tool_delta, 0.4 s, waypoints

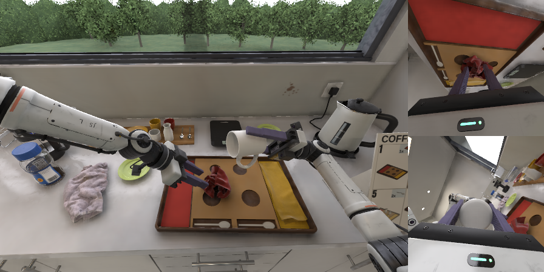R 122 314 378, -97 -24 -1, -23 91 35, 76. L -9 456 333, 60 78 20, -30 -1 95, 44. Base. Head -3 39. Camera 530, 0 63 78, 100 0 0

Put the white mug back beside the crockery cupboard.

R500499501500500500490 L475498462501476500524 B500500500
